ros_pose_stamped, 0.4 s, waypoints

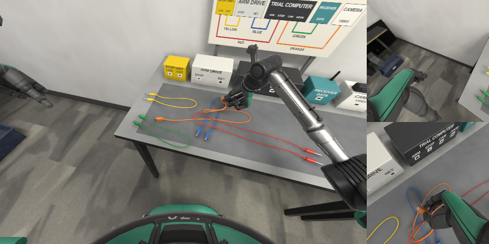R 542 -178 99, 19 66 -72, 20 -75 -63, 4, tips 18 46 122, 24 69 127, 4 62 127, -10 40 67, -21 39 61. L 416 403 239, 3 -33 -94, -69 -70 21, 96, tips 15 12 123, 21 -106 124, 4 -106 125, -13 -107 122, -28 -104 102. Base. Head 0 49. Camera 115 0 526, 59 0 -81, 0 -100 0
right_pose: {position: {x: 0.5415, y: -0.1783, z: 0.0985}, orientation: {x: -0.927, y: -0.062, z: -0.123, w: 0.350}}
right_gripper: {position: 0.0045}
right_thumb: {thumb_x: 0.0181, thumb_y: 0.0464, thumb_z: 0.1218}
right_index: {index_x: 0.0235, index_y: 0.0693, index_z: 0.1275}
right_middle: {middle_x: 0.0043, middle_y: 0.0624, middle_z: 0.1274}
right_ring: {ring_x: -0.0098, ring_y: 0.0398, ring_z: 0.0670}
right_little: {little_x: -0.0212, little_y: 0.0387, little_z: 0.0608}
left_pose: {position: {x: 0.4164, y: 0.4034, z: 0.2393}, orientation: {x: 0.918, y: -0.361, z: 0.077, w: 0.147}}
left_gripper: {position: 0.0960}
left_thumb: {thumb_x: 0.0151, thumb_y: 0.0120, thumb_z: 0.1231}
left_index: {index_x: 0.0211, index_y: -0.1057, index_z: 0.1242}
left_middle: {middle_x: 0.0040, middle_y: -0.1062, middle_z: 0.1253}
left_ring: {ring_x: -0.0125, ring_y: -0.1069, ring_z: 0.1215}
left_little: {little_x: -0.0281, little_y: -0.1044, little_z: 0.1022}
base: {forward: 0.0000, left: 0.0000, turn_left: 0.000}
head: {pan: -0.001, tilt: 0.848}

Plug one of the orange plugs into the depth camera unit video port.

right_pose: {position: {x: 0.5338, y: -0.2662, z: 0.0957}, orientation: {x: -0.864, y: 0.117, z: -0.173, w: 0.458}}
right_gripper: {position: 0.0000}
right_thumb: {thumb_x: 0.0179, thumb_y: 0.0608, thumb_z: 0.1146}
right_index: {index_x: 0.0228, index_y: 0.0607, index_z: 0.1258}
right_middle: {middle_x: 0.0047, middle_y: 0.0526, middle_z: 0.1238}
right_ring: {ring_x: -0.0098, ring_y: 0.0399, ring_z: 0.0670}
right_little: {little_x: -0.0210, little_y: 0.0384, little_z: 0.0609}
left_thumb: {thumb_x: 0.0150, thumb_y: 0.0119, thumb_z: 0.1231}
head: {pan: -0.002, tilt: 0.847}
